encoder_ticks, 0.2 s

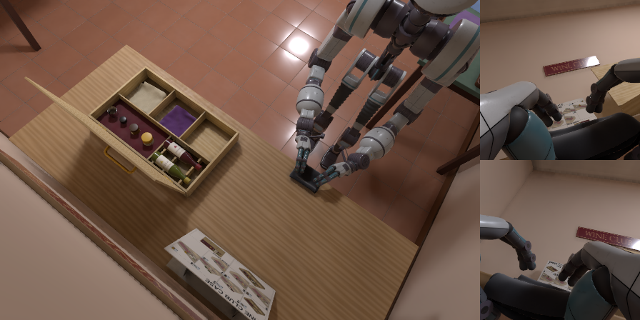R joints 10 12 -18 108 18 8 1, 635 -41 816, 81 40 -43, 47 -1 88, 88, tips 21 3 153, 29 110 154, 5 113 155. L joints 9 6 -10 108 -49 12 65, 638 55 820, 79 -44 -43, -47 1 -88, 85, tips 21 -5 153, 30 -111 154, 6 -111 154. Torso joints 482. Base. Camera 1333 -40 2197, -37 -17 -91, -58 81 8
2166,2182,1845,3277,2250,2143,2057,88,21,3,153,29,110,154,5,113,155,2152,2120,1934,3278,1490,2184,2793,85,21,-5,153,30,-111,154,6,-111,154,482,0,0,2048

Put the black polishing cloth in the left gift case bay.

2157,2183,1846,3287,2248,2142,2056,80,21,8,153,29,106,154,5,108,155,2144,2120,1934,3286,1491,2184,2791,83,21,-8,153,30,-108,154,6,-108,154,482,0,0,2048
